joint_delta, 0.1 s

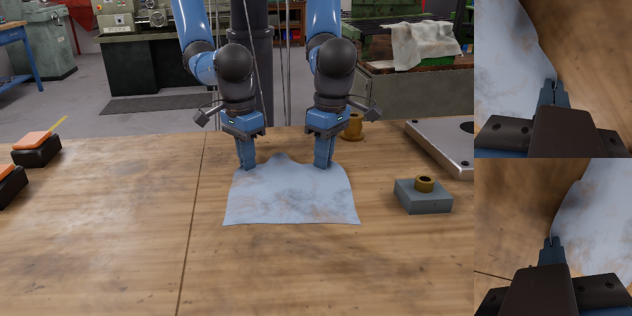R joints -17 30 76 4 -104 -106, 587 -41 16, 1 8 -100, 82 57 5, 2. L joints -8 30 77 4 -105 -125, 602 122 17, 0 -8 -100, -71 71 -5, 6. Torso joints 700. Camera 1310 -47 402, -89 -2 -46, 1 100 -6

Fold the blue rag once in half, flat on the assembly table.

R518472570551470571499 L524483552556462573496
